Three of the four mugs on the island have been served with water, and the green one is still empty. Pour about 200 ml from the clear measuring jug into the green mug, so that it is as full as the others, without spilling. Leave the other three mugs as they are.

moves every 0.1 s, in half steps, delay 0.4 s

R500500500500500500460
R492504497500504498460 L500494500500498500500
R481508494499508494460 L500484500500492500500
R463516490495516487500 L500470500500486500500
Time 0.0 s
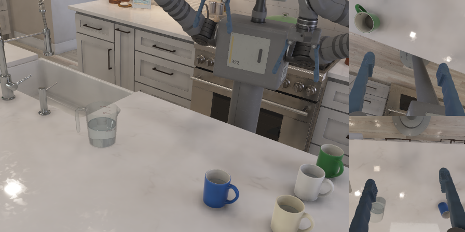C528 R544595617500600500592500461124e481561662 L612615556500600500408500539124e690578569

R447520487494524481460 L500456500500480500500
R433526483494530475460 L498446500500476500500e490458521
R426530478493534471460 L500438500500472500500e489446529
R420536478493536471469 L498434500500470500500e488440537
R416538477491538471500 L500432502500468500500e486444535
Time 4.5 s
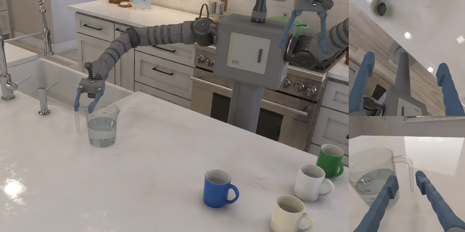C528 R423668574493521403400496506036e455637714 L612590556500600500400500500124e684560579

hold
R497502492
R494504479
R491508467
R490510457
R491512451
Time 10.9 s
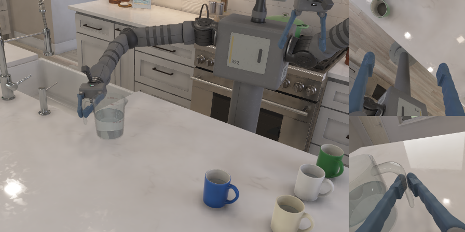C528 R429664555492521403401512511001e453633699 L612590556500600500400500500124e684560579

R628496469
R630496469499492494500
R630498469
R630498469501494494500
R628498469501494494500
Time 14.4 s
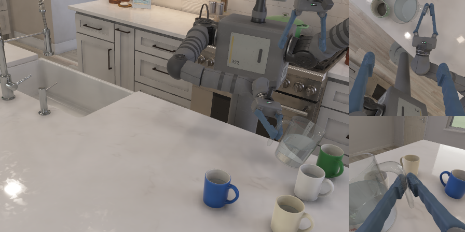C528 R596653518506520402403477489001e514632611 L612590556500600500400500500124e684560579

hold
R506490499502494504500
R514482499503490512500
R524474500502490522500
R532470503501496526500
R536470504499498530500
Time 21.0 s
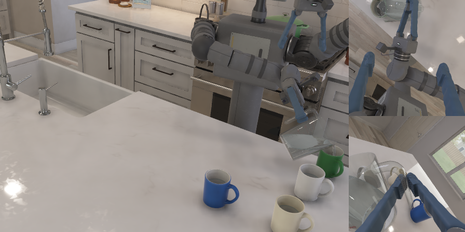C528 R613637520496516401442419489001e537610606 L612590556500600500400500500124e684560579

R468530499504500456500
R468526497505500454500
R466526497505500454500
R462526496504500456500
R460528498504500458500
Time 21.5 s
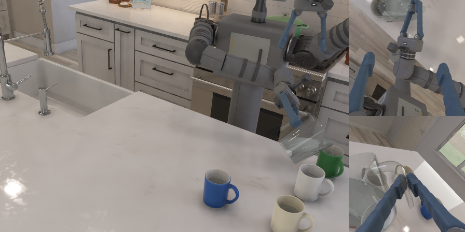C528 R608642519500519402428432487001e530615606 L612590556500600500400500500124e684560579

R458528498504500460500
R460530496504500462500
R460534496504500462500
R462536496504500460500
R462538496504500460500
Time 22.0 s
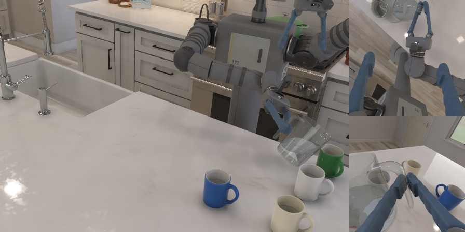C528 R601648518506521403410458485001e518624609 L612590556500600500400500500124e684560579

R464540498504500460500
R468542499504502460500
R470542499504502462500
R476534498503500468500
R484522498502500478500
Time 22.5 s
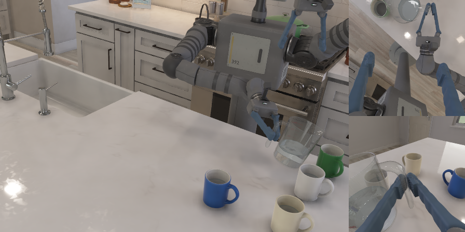C528 R593655517513522403402485484001e508634614 L612590556500600500400500500124e684560579

R492510499
R498504500501500492500
hold
hold
R500498502
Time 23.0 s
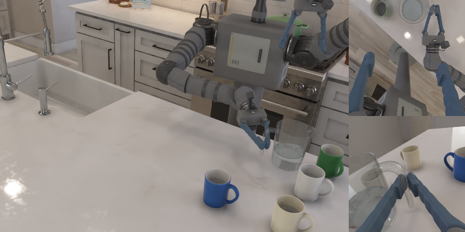C528 R587663517517521404402508484001e502643619 L612590556500600500400500500124e684560579

hold
R492498503
R477498506502502498500
R457498512500506498500
R432496517500508498500
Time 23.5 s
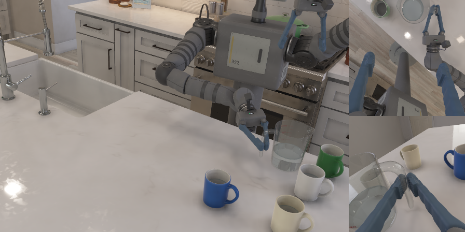C528 R587664517518521404402510484001e502644619 L612590556500600500400500500124e684560579

R411498521500510496500
R391496525500510496500
R378498530500510496500e420488558
R372498531500510498500
R372498531500508498500
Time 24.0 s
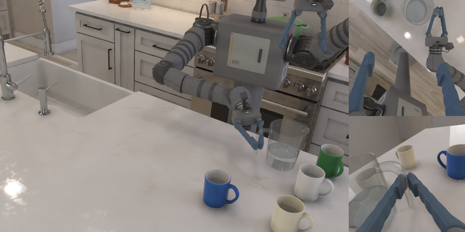C528 R581664518515521403401509486001e498644622 L612590556500600500400500500124e684560579

R372498531500508498500
R372496531
R372498531500506496500
R372498531500506496500
R372498531500506496500
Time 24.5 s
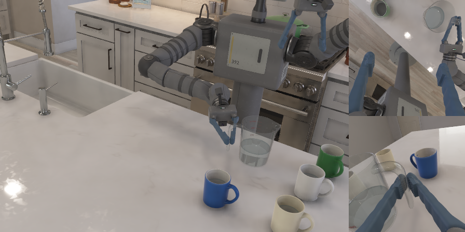C528 R556664524509521403401509493001e481642634 L612590556500600500400500500124e684561579

R372498531500506498500
R372496531498506498500e453476588
R372496533498506498500
R372496533500506496500
R372498533500506496500
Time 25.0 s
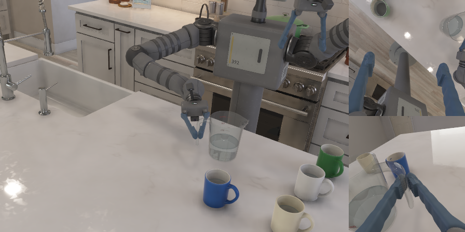C528 R529664530505521402401510497001e466638652 L612590556500600500400500500124e684561579

R372498531500506496500
R372498531500506496500
R372498531500506498500
R372498533498506498500
R372498533498506498500
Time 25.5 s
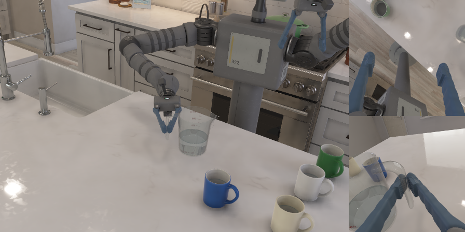C528 R502664537502521402400510500001e457633670 L612590556500600500400500500124e684561579

R372498533498506496500
R370498531500508496500
R370498531
R372496531500506498500
R372498533500506498500
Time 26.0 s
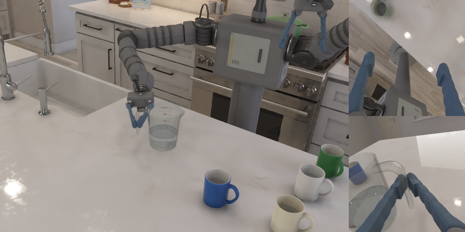C528 R475664543499521402401510504001e454631685 L612590556500600500400500500124e684561579

R372498535500508498500
R374500535
R378498538498506496500
R390508535498506496500
R413520527
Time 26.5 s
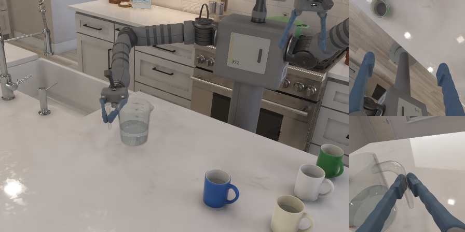C528 R448664550495521402401510507000e453631695 L612590556500600500400500500124e684560579

R442530518
R471534509
R487532505500504498500
R498528502500502500500
R500522500
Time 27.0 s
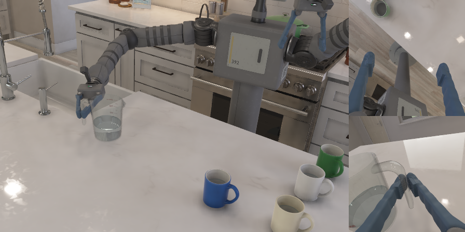C528 R422666557492521403401510511000e454636698 L612590556500600500400500500124e684560579

R500518500500500502500
R500512500499498506500
R500508500501498508500
R500506502501500508500
hold
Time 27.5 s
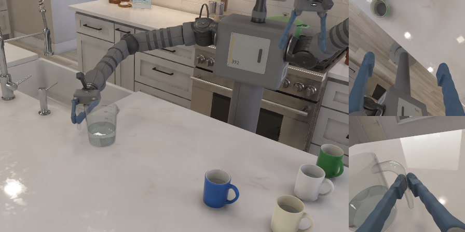C528 R420673558490521403401508512000e455641697 L612590556500600500400500500124e684560579

R502504500502500504500
hold
hold
hold
R502504500502500504530
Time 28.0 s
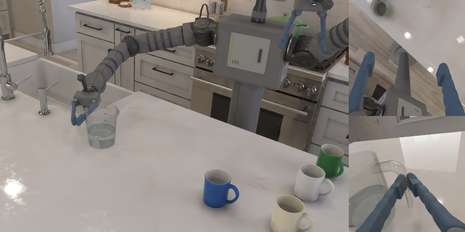C528 R420674558489520403401504512000e455642698 L612590556500600500400500500124e684560579

hold
hold
hold
hold
R500500500
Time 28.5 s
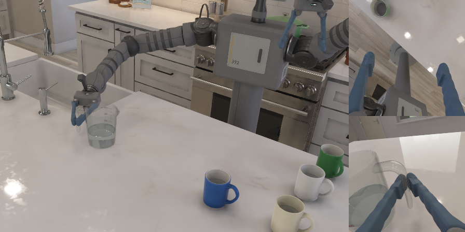C528 R420674558489521403401503512000e455642697 L612590556500600500400500500124e684560579

R500498502
R502496516
R503492532
R506488557
R509480573
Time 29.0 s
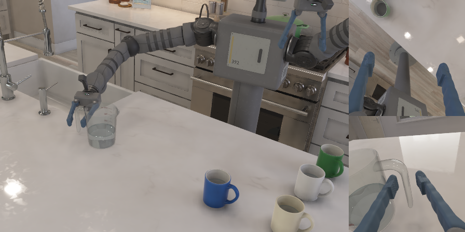C528 R420674558489521403401502512036e455642697 L612590556500600500400500500124e684560579

R510460581
R510442577
R509428567
R508422555
R506430543500498500500
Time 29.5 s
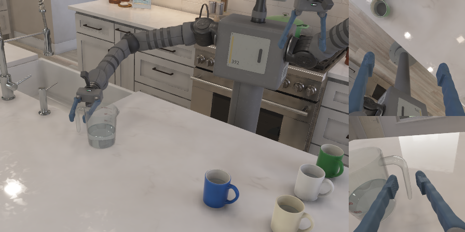C528 R421672566489521403401502512036e455640706 L612590556500600500400500500124e684560579

R505444533
R502464520
hold
R500494504
hold
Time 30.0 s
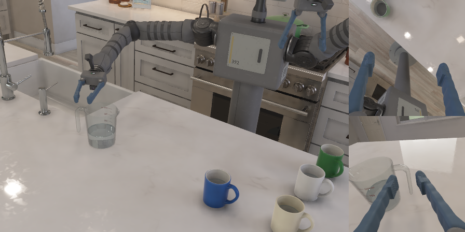C528 R422659579489521403401501512036e456628720 L612590556500600500400500500124e684560579

hold
hold
hold
hold
hold
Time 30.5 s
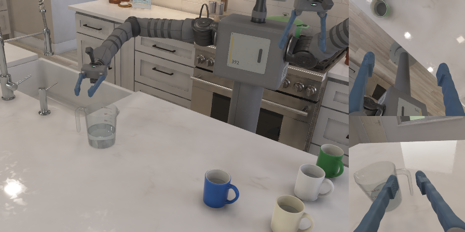C528 R423654582489521403401501511036e456625723 L612590556500600500400500500124e684560579

hold
hold
hold
hold
hold
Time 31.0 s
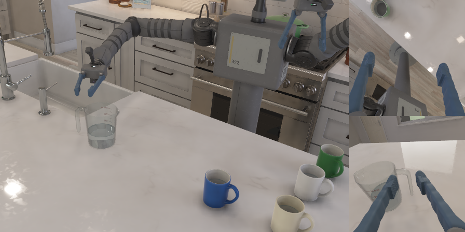C528 R422654582489521403401501511036e456625723 L612590556500600500400500500124e684560579

hold
hold
hold
hold
hold
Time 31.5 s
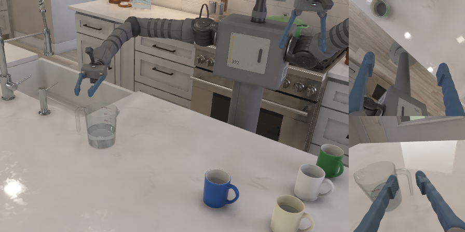C528 R422654582489521403401501511036e456625723 L612590556500600500400500500124e684560579

hold
hold
hold
hold
hold
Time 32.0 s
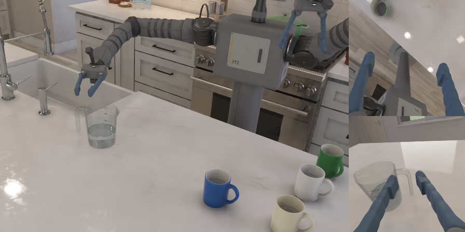C528 R422654582489521403401501511036e456625723 L612590556500600500400500500124e684560579

done
